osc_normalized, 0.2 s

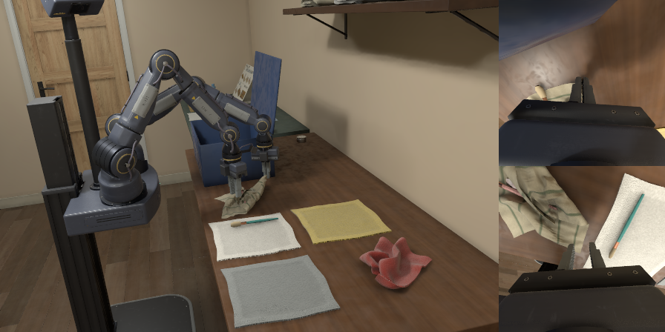R 451 -166 92, 0 0 -100, 37 -93 0, 28. L 623 69 47, 0 -1 -100, 92 -40 1, 2. Base. Camera 247 -1635 711, 17 93 -33, 98 -20 -8

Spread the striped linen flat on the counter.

[0.047, 0.171, 0.013, -0.004, 0.001, 0.166, 0.49, 0.000, 0.000, 0.000, 0.000, 0.000, 0.000, 0.97, 0.000, 0.000, 0.000]
